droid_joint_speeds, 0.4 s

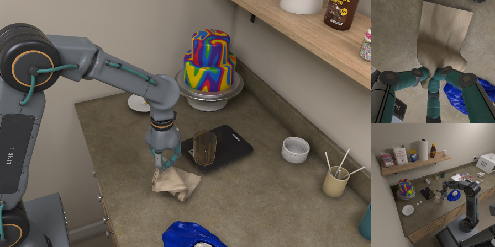R joints -8 18 110 -16 60 61, 483 62 128, 0 0 -100, 37 -93 0, 1, tips 0 -14 145, 7 2 144, -3 3 143. Torso joints 530. Camera 253 -604 844, 32 71 -62, 92 -40 1

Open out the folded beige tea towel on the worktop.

[-0.06, -0.02, 0.62, 0.20, -0.71, 0.26, 0.87, 0.000, 0.000, 0.000, 0.000, 0.000, 0.000, 0.000, 0.000, 0.000, 0.000]
